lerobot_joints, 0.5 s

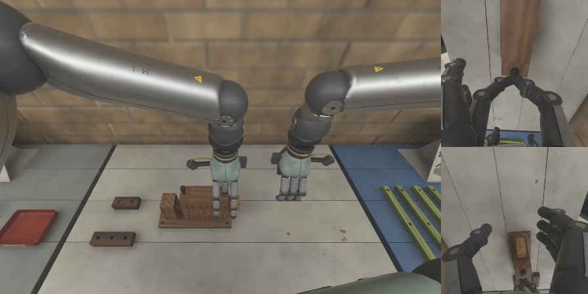R joints 124 53 -123 133 -73 11 -4, 403 -255 201, 0 0 -100, -98 17 0, 72, tips 0 -46 145, 23 44 146, 0 44 147, -23 44 147. L joints 116 -2 -110 103 -64 20 5, 422 -79 200, 0 0 -100, 98 -17 0, 0, tips 0 7 144, 23 -80 145, 0 -4 146, -23 -84 143. Torso joints 755. Base. Camera 135 -17 682, 68 -12 -73, -17 -99 0
{"right_j1.pos": 124.1, "right_j2.pos": 52.9, "right_j3.pos": -122.7, "right_j4.pos": 132.5, "right_j5.pos": -73.5, "right_j6.pos": 11.4, "right_j7.pos": -4.5, "right_grip.pos": 57, "right_thumb_x.pos": 0.0, "right_thumb_y.pos": -45.6, "right_thumb_z.pos": 144.7, "right_index_x.pos": 23.0, "right_index_y.pos": 43.8, "right_index_z.pos": 146.4, "right_middle_x.pos": 0.0, "right_middle_y.pos": 43.7, "right_middle_z.pos": 146.9, "right_ring_x.pos": -23.0, "right_ring_y.pos": 43.9, "right_ring_z.pos": 146.6, "left_j1.pos": 115.5, "left_j2.pos": -2.0, "left_j3.pos": -109.7, "left_j4.pos": 102.6, "left_j5.pos": -64.2, "left_j6.pos": 20.5, "left_j7.pos": 4.9, "left_grip.pos": 0, "left_thumb_x.pos": 0.0, "left_thumb_y.pos": 6.6, "left_thumb_z.pos": 143.7, "left_index_x.pos": 23.0, "left_index_y.pos": -79.6, "left_index_z.pos": 144.5, "left_middle_x.pos": 0.0, "left_middle_y.pos": -4.2, "left_middle_z.pos": 146.1, "left_ring_x.pos": -23.0, "left_ring_y.pos": -83.9, "left_ring_z.pos": 143.2, "t1.pos": 755.3, "forward.pos": 0.0, "left.pos": 0.0, "turn_left.pos": 0.0}

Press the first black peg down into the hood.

{"right_j1.pos": 124.1, "right_j2.pos": 52.8, "right_j3.pos": -122.7, "right_j4.pos": 132.6, "right_j5.pos": -73.4, "right_j6.pos": 11.3, "right_j7.pos": -4.4, "right_grip.pos": 57, "right_thumb_x.pos": 0.0, "right_thumb_y.pos": -46.5, "right_thumb_z.pos": 144.5, "right_index_x.pos": 23.0, "right_index_y.pos": 43.8, "right_index_z.pos": 146.3, "right_middle_x.pos": 0.0, "right_middle_y.pos": 44.5, "right_middle_z.pos": 146.7, "right_ring_x.pos": -23.0, "right_ring_y.pos": 44.4, "right_ring_z.pos": 146.6, "left_j1.pos": 119.9, "left_j2.pos": 9.6, "left_j3.pos": -111.2, "left_j4.pos": 111.0, "left_j5.pos": -64.5, "left_j6.pos": 21.9, "left_j7.pos": 0.8, "left_grip.pos": 0, "left_thumb_x.pos": 0.0, "left_thumb_y.pos": -14.7, "left_thumb_z.pos": 131.1, "left_index_x.pos": 23.0, "left_index_y.pos": -77.9, "left_index_z.pos": 145.3, "left_middle_x.pos": 0.0, "left_middle_y.pos": 30.0, "left_middle_z.pos": 122.6, "left_ring_x.pos": -23.0, "left_ring_y.pos": -89.0, "left_ring_z.pos": 139.7, "t1.pos": 756.0, "forward.pos": 0.1, "left.pos": -0.1, "turn_left.pos": 0.0}
